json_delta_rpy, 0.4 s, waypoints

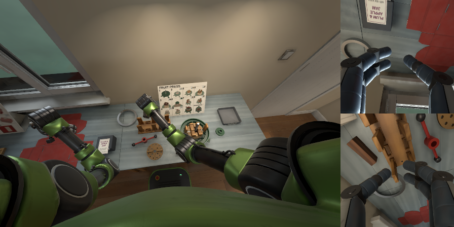R 555 121 206, -6 17 -98, -97 23 9, 20, tips 0 -19 145, 12 18 147, -12 18 146. L 417 564 314, 18 1 -98, -7 100 0, 20, tips 0 19 146, 12 -18 147, -12 -17 146. Base. Head -6 59. Camera 101 -4 950, 51 -5 -86, -10 -99 0

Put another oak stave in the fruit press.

{"right": {"position": {"x": 23.7, "y": 83.9, "z": -58.8}, "rotation": {"roll": -0.6, "pitch": -0.4, "yaw": 14.3}, "thumb": {"thumb_x": 0.0, "thumb_y": 0.8, "thumb_z": 0.3}, "index": {"index_x": 0.0, "index_y": -0.7, "index_z": -0.1}, "middle": {"middle_x": 0.0, "middle_y": -0.4, "middle_z": 0.0}}, "left": {"position": {"x": -0.1, "y": -0.1, "z": 0.0}, "thumb": {"thumb_x": 0.0, "thumb_y": 0.0, "thumb_z": -0.6}, "index": {"index_x": 0.0, "index_y": -0.1, "index_z": -0.6}, "middle": {"middle_x": 0.0, "middle_y": -0.1, "middle_z": 0.0}}, "base": {"forward": 0.0, "left": 0.1, "turn_left": 0.0}}
